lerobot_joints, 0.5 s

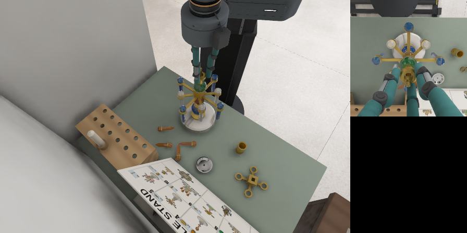R joints -48 88 20 123 -11 42 -64, 395 -73 265, 0 0 -100, -23 97 0, 31. Torso joints 872. Base. Camera 792 -32 706, -48 -17 -86, -21 97 -7
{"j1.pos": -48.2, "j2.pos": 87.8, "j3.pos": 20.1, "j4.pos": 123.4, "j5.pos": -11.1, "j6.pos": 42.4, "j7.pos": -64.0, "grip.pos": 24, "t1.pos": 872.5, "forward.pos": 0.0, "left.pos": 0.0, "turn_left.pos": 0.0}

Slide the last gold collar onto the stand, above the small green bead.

{"j1.pos": -48.9, "j2.pos": 88.6, "j3.pos": 23.6, "j4.pos": 124.5, "j5.pos": -9.5, "j6.pos": 36.9, "j7.pos": -62.6, "grip.pos": 22, "t1.pos": 872.5, "forward.pos": 0.0, "left.pos": 0.0, "turn_left.pos": 0.0}
